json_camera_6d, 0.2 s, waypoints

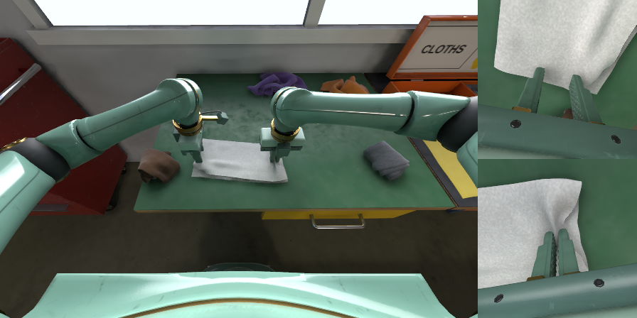R 114 -2 549, 0 53 85, 100 -2 2, 5. L -124 -16 542, 0 54 84, 2 84 -54, 33. Base. Head 0 57. Camera 1279, 0 -54 -84
{"right": {"position": [0.114, -0.002, 0.549], "rotation": [-0.025, -0.847, 0.532, 1.000, -0.020, 0.015], "gripper": 0.005}, "left": {"position": [-0.124, -0.016, 0.542], "rotation": [1.000, -0.014, 0.010, 0.017, 0.843, -0.538], "gripper": 0.033}, "base": [0.000, 0.000, 0.000], "head": [0.001, 0.999]}

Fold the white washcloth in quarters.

{"right": {"position": [0.115, 0.000, 0.552], "rotation": [-0.030, -0.845, 0.534, 1.000, -0.023, 0.019], "gripper": 0.004}, "left": {"position": [-0.124, -0.005, 0.532], "rotation": [0.973, 0.195, -0.126, -0.232, 0.816, -0.529], "gripper": 0.043}, "base": [0.000, 0.000, 0.000], "head": [0.004, 0.997]}
